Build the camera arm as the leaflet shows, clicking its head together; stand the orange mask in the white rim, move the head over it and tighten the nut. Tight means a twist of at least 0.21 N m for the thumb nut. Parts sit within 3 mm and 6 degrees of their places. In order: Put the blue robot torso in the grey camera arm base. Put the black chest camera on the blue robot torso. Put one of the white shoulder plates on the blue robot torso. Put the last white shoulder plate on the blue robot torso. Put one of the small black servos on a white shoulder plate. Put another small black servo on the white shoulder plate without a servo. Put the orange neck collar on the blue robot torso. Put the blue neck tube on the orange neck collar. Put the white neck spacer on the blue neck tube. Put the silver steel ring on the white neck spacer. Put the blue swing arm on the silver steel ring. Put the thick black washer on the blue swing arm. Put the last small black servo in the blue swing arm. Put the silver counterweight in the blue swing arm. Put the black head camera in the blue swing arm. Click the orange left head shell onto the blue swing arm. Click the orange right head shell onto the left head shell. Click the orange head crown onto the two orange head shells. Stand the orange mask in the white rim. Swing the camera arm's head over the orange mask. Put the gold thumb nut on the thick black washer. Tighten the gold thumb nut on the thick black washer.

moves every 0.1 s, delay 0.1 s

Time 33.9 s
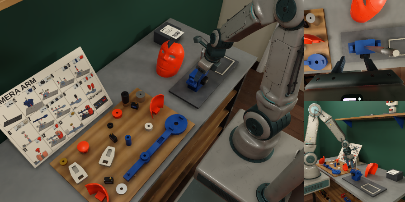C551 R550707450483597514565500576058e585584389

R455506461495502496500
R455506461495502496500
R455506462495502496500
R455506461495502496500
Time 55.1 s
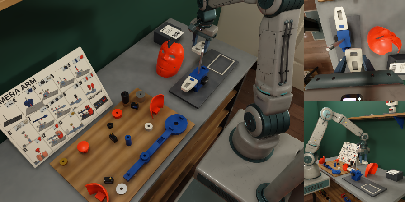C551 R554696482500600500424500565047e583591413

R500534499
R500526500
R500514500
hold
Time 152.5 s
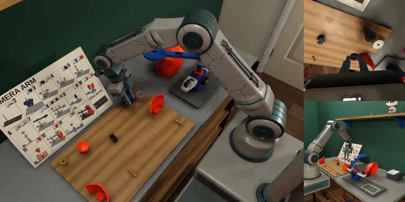C551 R480710422532594490531500595025e532610402

R547474528500502500500
R547474529500502499500
R547474529500502499500
R546475529500503499500
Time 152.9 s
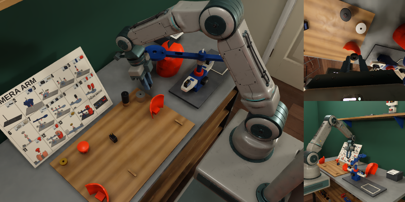C551 R499699434531594489534500594025e546600403

R547475528
R547475528500502500500
R546474528500502500500
R546474529500503499500
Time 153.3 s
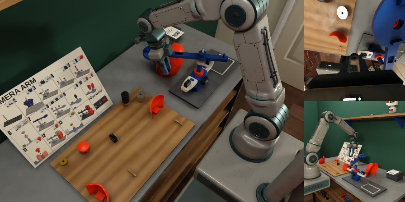C551 R518689445531594488537500593025e559593402

R546475528
R545476528500502500500
R542477526500502500500
R533482520
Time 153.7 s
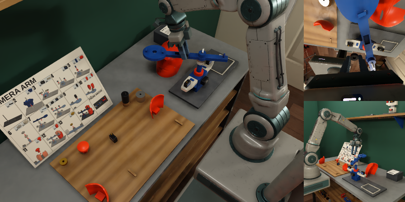C551 R537679456531594486540500592025e569590401

R523488514500501499500
R511494507
hold
R500500500
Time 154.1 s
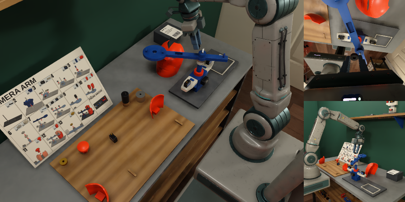C551 R548674462531594486542500591025e573589401

hold
hold
R505500501
R510501503
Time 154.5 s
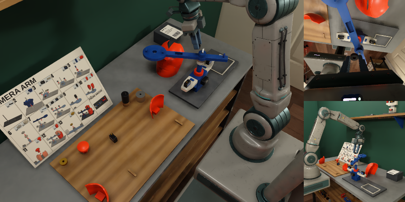C551 R548674462531594486542500591025e573589401

R514501505
R514502505
R512502504
R509503503501500500500
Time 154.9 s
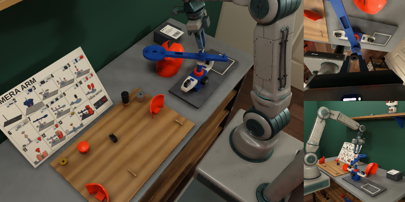C551 R553674464531594486542500591025e574588401

R505504502
R502506500
R500507500
R500509500
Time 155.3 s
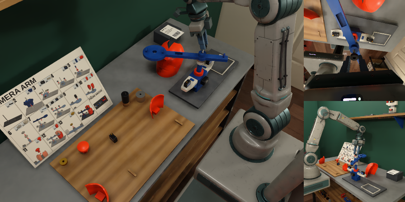C551 R555676464531594486542499591025e575588401

R500512500
R500516500
R500514500
R500510500
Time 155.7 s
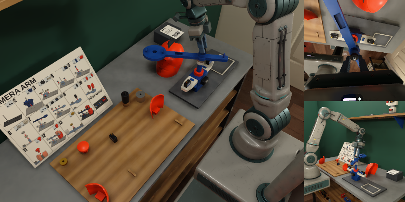C551 R555681465531594486542499591025e574589402

R500505500
hold
hold
R500501500500500500514
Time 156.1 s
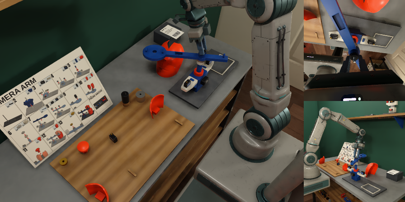C551 R555683465531594486542499591025e573589403

R500500500500500500510
hold
hold
hold
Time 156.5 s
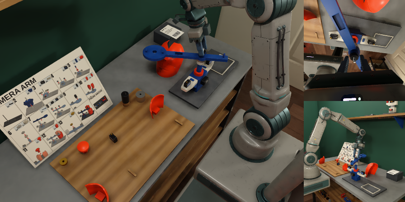C551 R555683465531594486542499591035e573589403

hold
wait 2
R497491501
R491483500500501500500
R479481493501502501500
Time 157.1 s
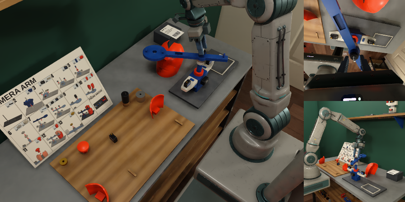C551 R554681465531594486542499591035e573589403

R467488484502503502491
R460501475503503503500
R459514469503504503500
R460521466502504503500
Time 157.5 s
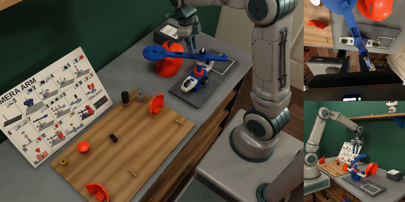C551 R541678458528595488545498589026e572588400

R459522465502505504500
R459522465503505504500
R459522465503505504500
R459523466503504504500
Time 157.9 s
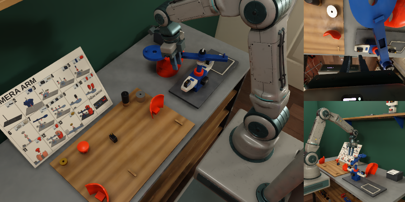C551 R524687444523597490551496586026e568589397

R459522467503504504500
R460522466502504504500
R460522465502505504500
R459522465502505505500
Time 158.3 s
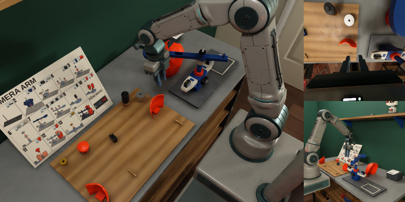C551 R507696430518598493556496582026e561591396

R459522466502505505500
R460522466502504504500
R459522466503504504500
R459522466503505504500
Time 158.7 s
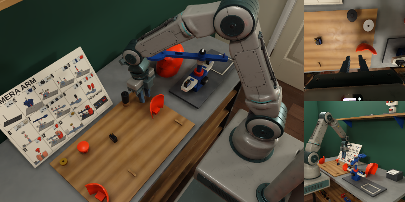C551 R491705416512599495562497578026e551595394

R459522466502505505500
R459522466502505505500
R460521466502504505500
R462521467502504504500
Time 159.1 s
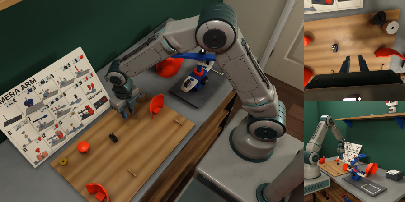C551 R474714403506600498568498574026e539601390

R465519471501504504500
R472515477501503503500
R481510484501502503500
R491505492
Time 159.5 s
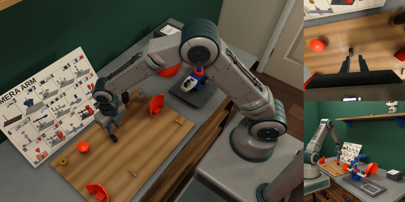C551 R460721392501600500571499571026e529608385

hold
hold
R500500500
hold
R500504500
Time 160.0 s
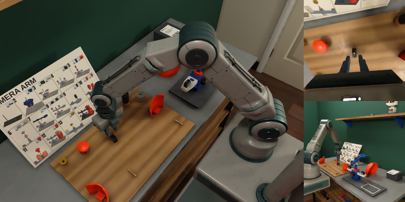C551 R459722390500600500571500570026e528609383

R501512499
R502520499
R502524500
R501522500
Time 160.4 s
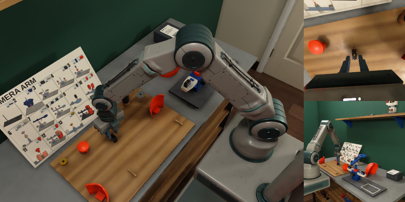C551 R459728390500600500571500570026e526611383

R500518500
R500511500
hold
R500500500500501500500
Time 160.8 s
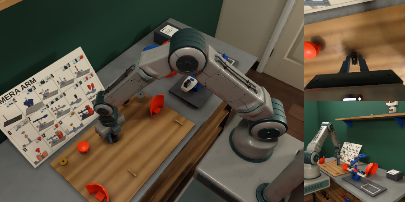C551 R459734390500600500571500570026e522615384

R500499500
R500500500500500500474
hold
hold
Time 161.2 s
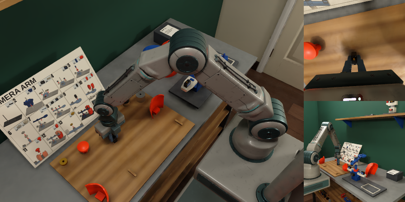C551 R459734390500600500572500570015e522615384

hold
R500496500
R500490500
R500481500
R500475500
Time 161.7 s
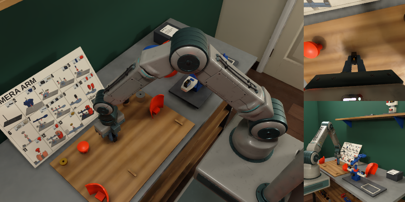C551 R459732390500600500572500570015e523614384

R500474500
R500479500
R500487500
R500494500
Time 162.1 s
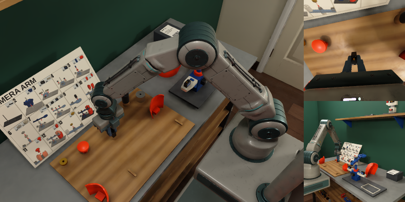C551 R459722390500600500572500570015e527609383

hold
hold
hold
R507496508500498500500
R514491516500496500500
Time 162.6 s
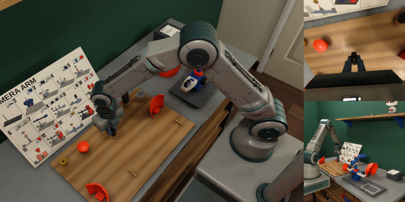C551 R459721390500600500571500570015e528609383

R524484527500494500500
R530480534500493500500
R534478540500492500500
R536477542500491499500
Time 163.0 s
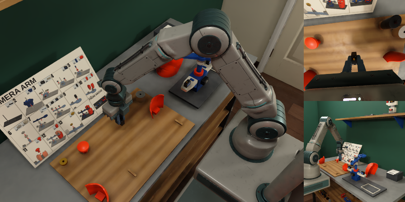C551 R469715401499600500565500576015e536603387

R537477542500490499500
R536476541500490499500
R536476541500490500500
R536476542500491500500
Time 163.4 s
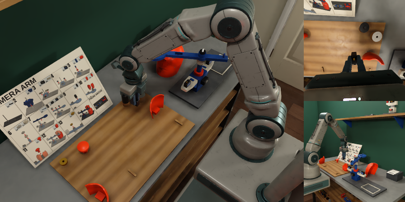C551 R484705418500600500554500584015e549596393

R536477542500491500500
R536477542500491499500
R536477541500490499500
R536476541500490499500
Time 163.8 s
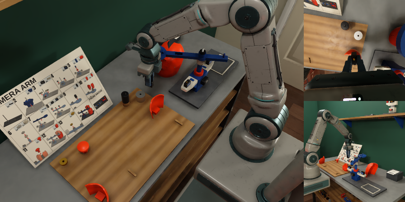C551 R499696435500600500542500591015e561591396

R536476542500491500500
R536477542500491500500
R536477542500491500500
R536477542500490500500
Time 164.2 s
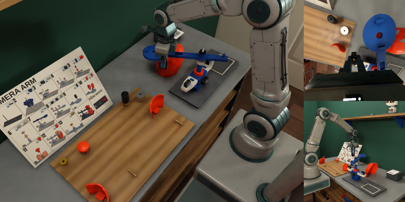C551 R514687452500600499530500595015e569589397

R535478540500491500500
R532483537500492499500
R522496525501494499500
R511509513
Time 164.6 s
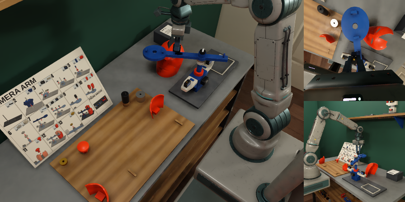C551 R528679467501600499518501598015e574588400

R503511504500499500500
hold
hold
hold
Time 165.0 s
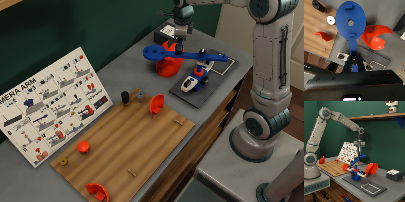C551 R529682469501600499516500599015e574589402

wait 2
R500503499500499499500
R500506499500499498500
R500508499
R501507499
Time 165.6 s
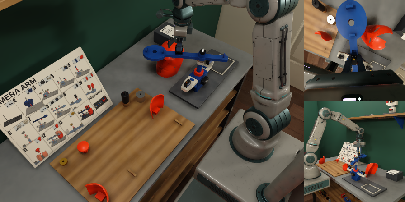C551 R529683469502600500515500599015e573589403

R501507500
R500507500
R500508500
R500507500
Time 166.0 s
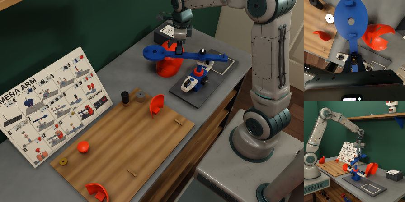C551 R529686469502600499515500599015e573590404

R500504500
hold
hold
R500501500500500500514
R500500500500500500510
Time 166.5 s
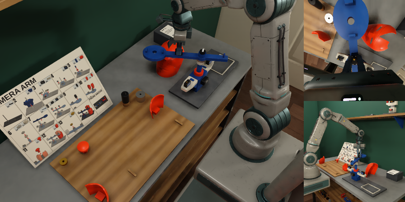C551 R529687469502600500515500599015e572590404

hold
hold
hold
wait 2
R500490500
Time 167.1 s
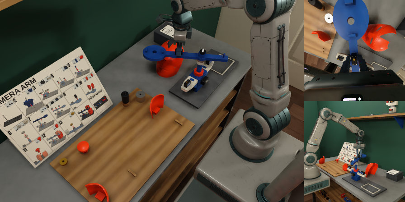C551 R529688469502600500515500599025e572590404

R498479499
R491467495
R482464489500501500500
R468476482500503500500
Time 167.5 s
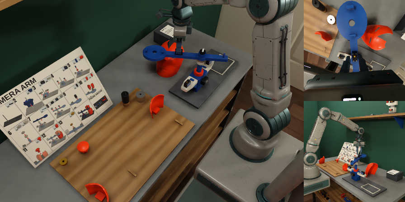C551 R528680468502600500515500599025e574589402

R457493475500504500529
R451508472500504501500
R451514471500503501500
R454519472500503501500
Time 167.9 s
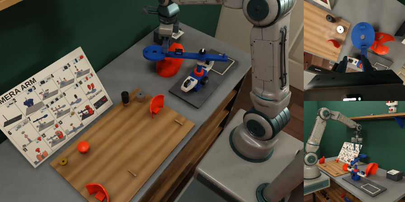C551 R512675459502600500520500598054e570589400

R455523474500503501500
R461530477500503501500
R468536481500502501500
R478541487500502501500
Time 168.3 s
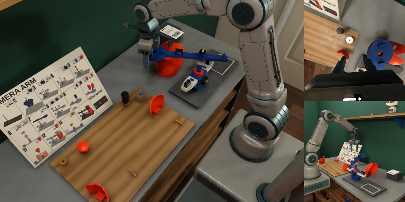C551 R494684449501600500524500597054e560593402

R485544491
R493546495
R497546498
R499546500
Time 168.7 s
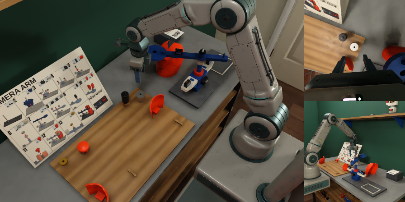C551 R487702445500600500526500597054e551598405

R500544500
R501536500
R501525500
R500513500
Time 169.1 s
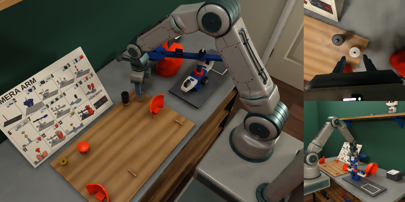C551 R487720445500600500526500597054e544604410

hold
R500500500
hold
hold
R499507501
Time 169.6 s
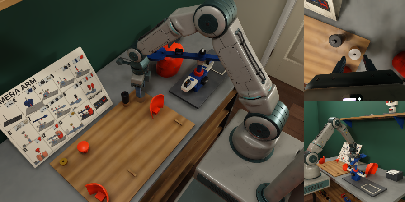C551 R487723445500600500526500597054e543606411

R499515501
R499521501500501500500
R500522501
R500519500
